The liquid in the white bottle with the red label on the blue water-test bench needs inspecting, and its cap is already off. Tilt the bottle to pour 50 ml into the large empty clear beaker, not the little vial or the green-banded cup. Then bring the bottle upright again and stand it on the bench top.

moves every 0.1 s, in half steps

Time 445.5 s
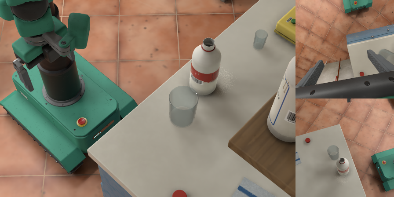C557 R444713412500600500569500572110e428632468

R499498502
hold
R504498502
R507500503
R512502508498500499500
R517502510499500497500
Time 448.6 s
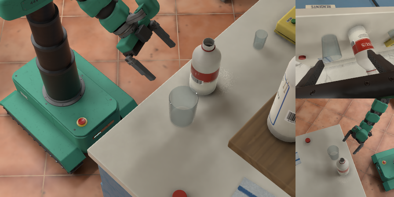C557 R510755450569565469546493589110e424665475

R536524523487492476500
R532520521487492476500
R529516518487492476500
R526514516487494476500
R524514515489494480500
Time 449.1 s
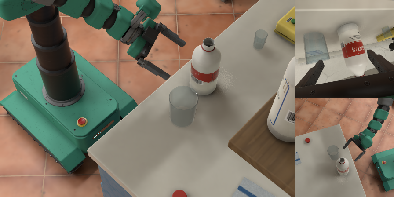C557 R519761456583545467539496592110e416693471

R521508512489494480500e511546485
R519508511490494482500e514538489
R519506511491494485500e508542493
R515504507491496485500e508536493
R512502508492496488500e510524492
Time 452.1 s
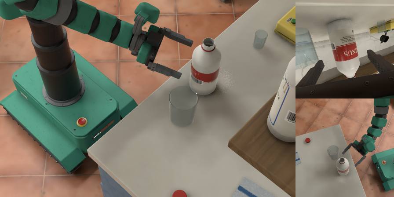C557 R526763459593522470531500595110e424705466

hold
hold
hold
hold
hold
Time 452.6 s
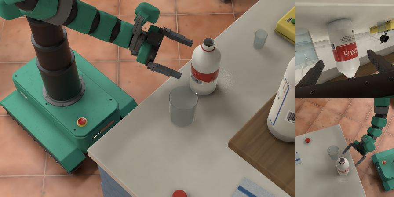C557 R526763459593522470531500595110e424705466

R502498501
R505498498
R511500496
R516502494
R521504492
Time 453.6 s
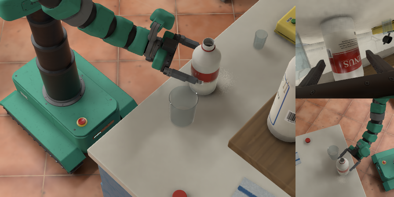C557 R537766455593522470531500595100e439703466

R526504490
R527506493
R524506496
R518504495500502500500
R513500495
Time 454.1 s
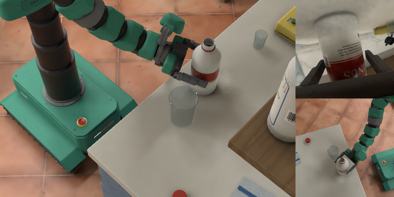C557 R544768453593522470531500595100e447703468

R508500497
hold
hold
hold
hold
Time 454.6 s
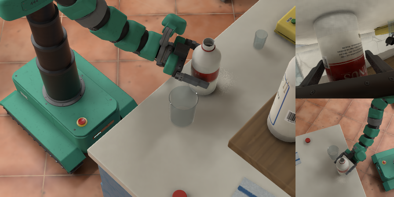C557 R544768453593522470531500595100e449703468

hold
R499496502
R499494502
hold
hold
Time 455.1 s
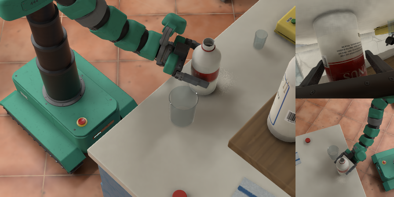C557 R544768453593522470531500595100e449703468

hold
R497498501500500500460
R499498502500500500460
R500496500500500500460
R500496500500500500460
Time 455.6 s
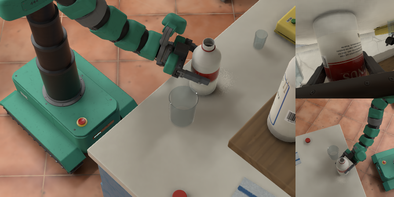C557 R544768453593523470531500595078e449703468

R498496499500500500490
R499496502500500500490
R499496502500500500490
hold
hold
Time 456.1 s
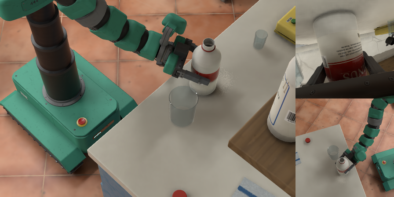C557 R544768453593523470531500595079e449703468

hold
hold
hold
hold
hold
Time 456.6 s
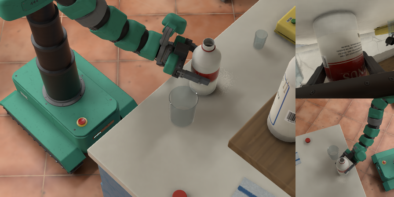C557 R544768453593523470531500595079e449703468

hold
hold
R499492502
R499488502
R498482499
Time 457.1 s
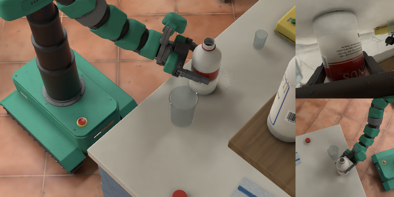C557 R544767453592523470531500595079e448702468

R498478499
R497476501
R496474500
R496474500
R497476503
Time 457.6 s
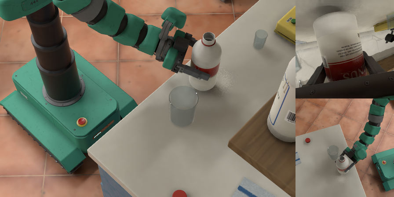C557 R544761453592523470531500595079e446699468

R497480503
R495482502e484498501
R497486501e487498501
R497490501
R499494502
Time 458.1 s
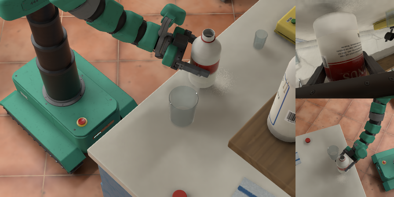C557 R543759453593523470531500595079e443697469

hold
hold
hold
hold
hold
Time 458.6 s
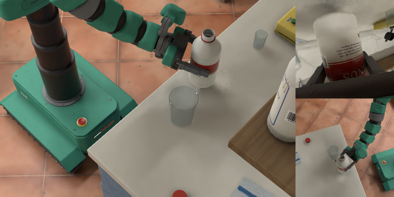C557 R543759453593523470531500595079e443697469

hold
hold
hold
hold
hold
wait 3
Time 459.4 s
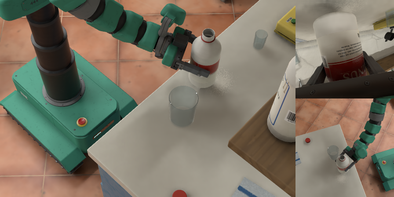C557 R543759453593523470531500595079e443697469

hold
hold
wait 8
R497494501
R497494503500498500500
R494494504
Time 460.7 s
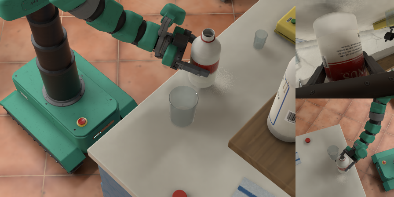C557 R543758453593523470531500595079e443697469

R494494504501496498500
R494494504501494498500
R491494505502494501500
R490494507503492499500
R490492507503492497500
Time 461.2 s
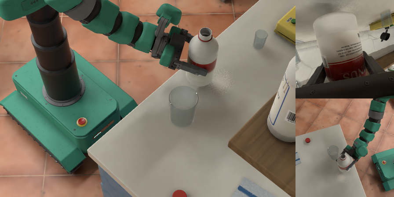C557 R541758454594523476526498597079e441696467

R489494506503492499500
R486494507504490500500
R484492506505490498500
R484492506507490499500
R483494508510490498500
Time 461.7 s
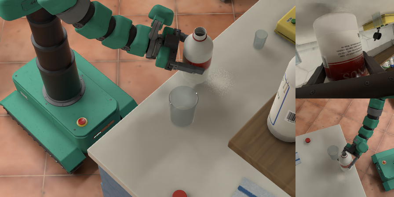C557 R538757456596523484518494598079e438694464

R481494507510488498500
R480496504509488500500
R479496503511488500500
R480496504513488499500
R480496506514488498500
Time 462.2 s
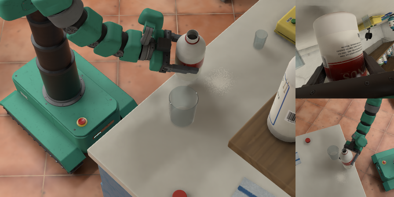C557 R533757457597523499505482598079e437690460

R480498506515488500500
R479498503517488501500
R479496502517490501500
R478498499517490501500
R480498500517488501500
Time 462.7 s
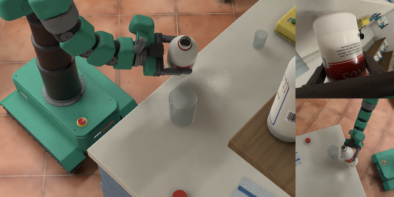C557 R527758458596523513495467594079e438688456

R481498498519490502500
R481498498520490505500
R480500500518490504500
R483500499518490504500
R485500495517492506500
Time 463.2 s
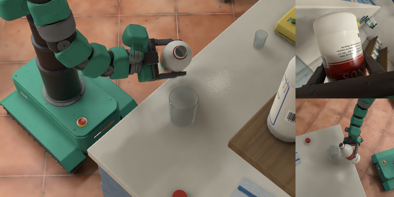C557 R522758457594522527487450586079e438689452

R485502495519492506500
R486502496519494506500
R489502495515494505500
R489500495515494507500
R489500495515494507500
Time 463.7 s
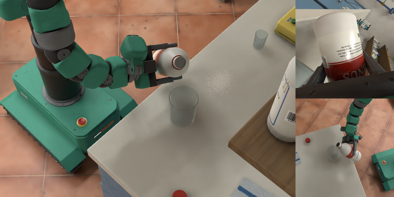C557 R519760456590523538485436575079e439691448

R490500498514494504500
R495500498512496503500
R495500496511498505500
R495500498509498504500
R495500498507498503500
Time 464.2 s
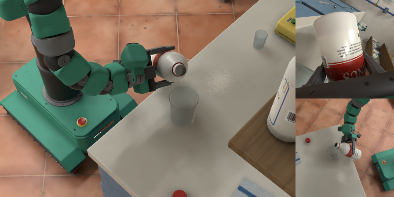C557 R518761455587522544485427567079e439693446

R496498498505498502500
R498496499504498502500
hold
hold
R498494504504500502500
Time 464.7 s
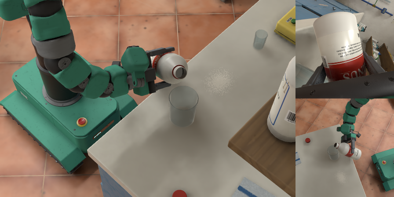C557 R517762454586523545485425565079e440694445

R498496505505502502500
R498496504505502502500
R498496504507500503500
R498498504507500503500
R498496505505502502500
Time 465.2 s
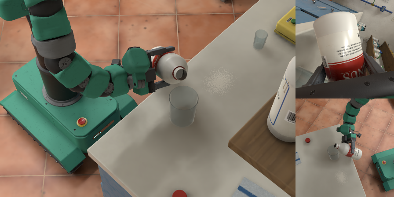C557 R517762455586522546488421561079e440694445

R498496505505502502500
R498496504507502503500
hold
hold
R498496504504500502500
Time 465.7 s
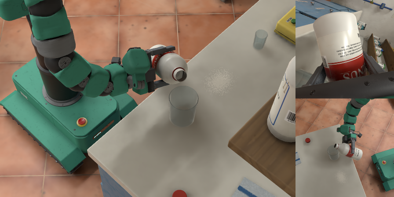C557 R517762455586522546490419558079e440694446

R498496505505500502500
R498496505507502503500
R498496504507502503500
R498496504506502505500
R498496504506502505500
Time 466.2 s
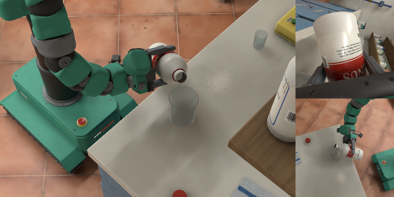C557 R517762456586523546494416553079e440694446

hold
hold
hold
hold
R499496502504500502500
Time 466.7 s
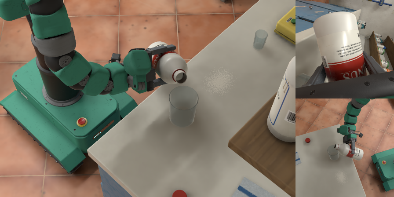C557 R517762457586523546495415552079e440693446

R498494504507502503500
R498494504509502504500
R500494504507502503500
hold
R498494504502500501500
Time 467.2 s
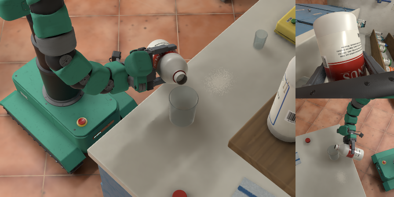C557 R517762457586523546498412547079e440693447

hold
hold
R498496499
hold
hold
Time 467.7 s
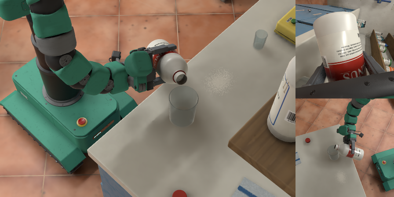C557 R517762457586523546498412547079e440693447

hold
hold
hold
hold
hold
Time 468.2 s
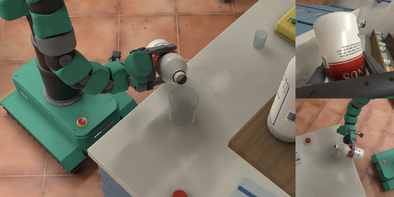C557 R517762457586523546499412547079e440693447

hold
hold
hold
hold
hold
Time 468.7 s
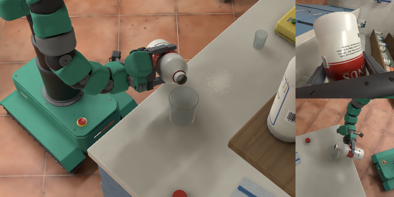C557 R517762457586523546498412547079e440693447

hold
hold
hold
hold
hold
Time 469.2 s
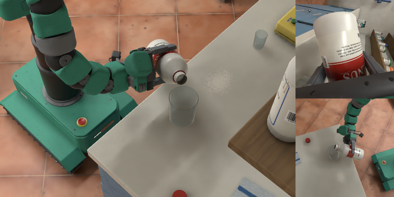C557 R517762457586523546499412547079e440693447

hold
hold
hold
hold
hold
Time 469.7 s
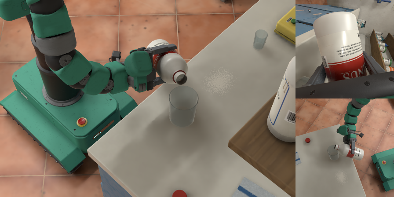C557 R517762457586523546499412547079e440693447

hold
hold
hold
hold
hold
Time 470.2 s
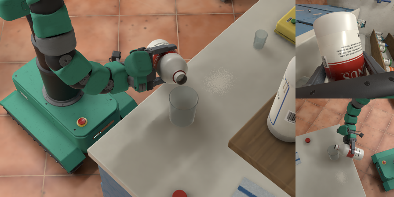C557 R517762457586523546499412547079e440693447

hold
hold
hold
hold
hold
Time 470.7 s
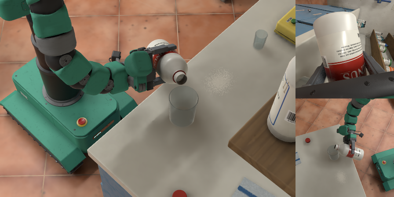C557 R517762457586523546499412547079e440693447

hold
hold
hold
hold
hold
hold
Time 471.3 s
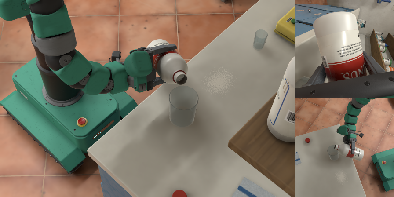C557 R517762457586523546498412547079e440693447

hold
hold
hold
hold
hold
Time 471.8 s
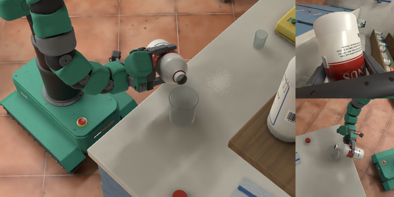C557 R517762457586523546499412547079e440693447

hold
hold
hold
hold
hold
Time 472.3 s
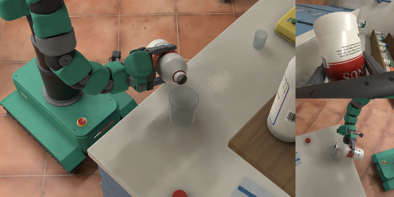C557 R517762457586523546499412547079e440693447

hold
hold
hold
hold
hold
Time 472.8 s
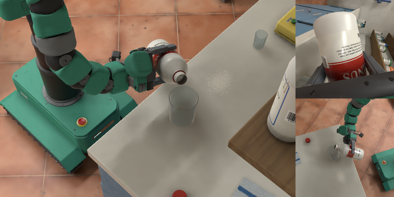C557 R517762457586523546498412547079e440693447

hold
hold
hold
hold
hold
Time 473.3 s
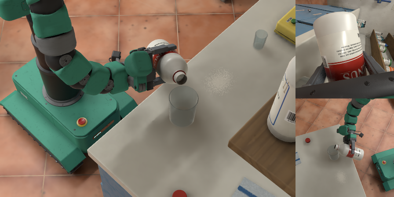C557 R517762457586523546499412547079e440693447

hold
hold
hold
hold
hold
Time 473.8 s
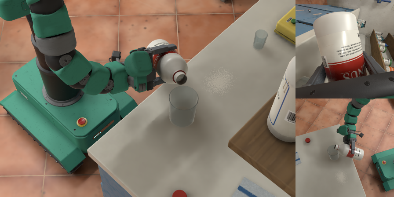C557 R517762457586523546499412547079e440693447

hold
hold
hold
hold
hold
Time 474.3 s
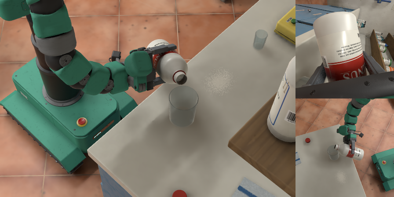C557 R517762457586523546499412547079e440693447

hold
hold
hold
hold
hold
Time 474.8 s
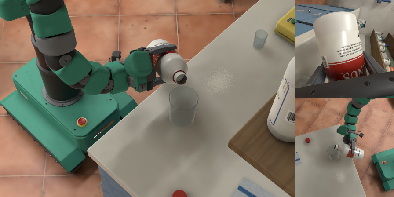C557 R517762457586523546499412547079e440693447

hold
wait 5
R498496504504502502500
R498496504505502502500
R499494502505500502500
R499494502505500502500
